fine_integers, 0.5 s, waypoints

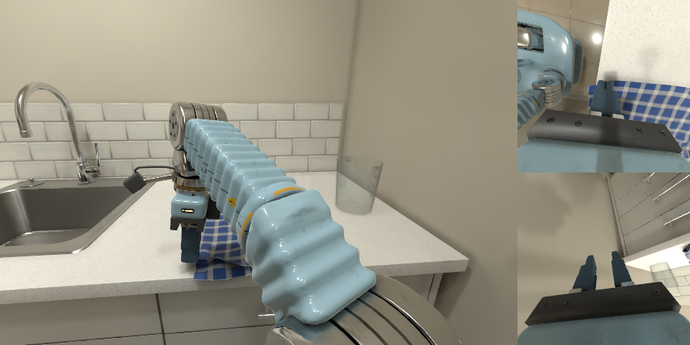R 306 139 990, 37 53 -76, -82 58 0, 30. L -111 443 950, -13 0 -99, 0 100 0, 2. Camera -21 94 1203, 9 95 -29, 100 -9 0
30597,13894,99022,-11454,22060,4178,3017,-11139,44272,95025,5,-30068,54,190

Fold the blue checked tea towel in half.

30590,13893,99020,-11457,22065,4182,3017,-9324,43606,93024,0,-31399,97,2590
